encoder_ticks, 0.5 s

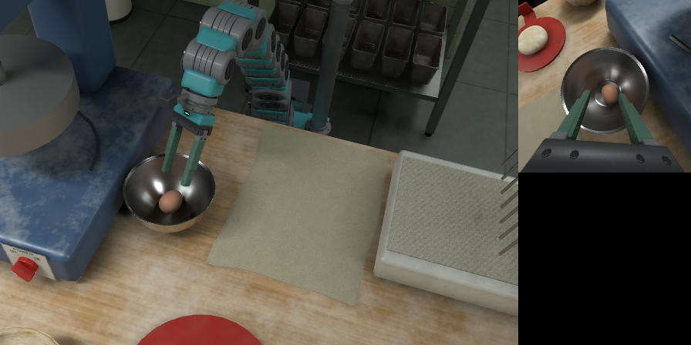R joints -12 10 5 2 -18 36 -153, 670 -46 979, 58 -11 -81, -47 -85 -22, 54. Torso joints 201. Camera 1330 274 1878, -62 -14 -77, -28 96 5
1916,2161,2101,2066,1847,2453,303,54,201

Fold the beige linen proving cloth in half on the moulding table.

1875,2104,2069,2130,1884,2426,226,54,201
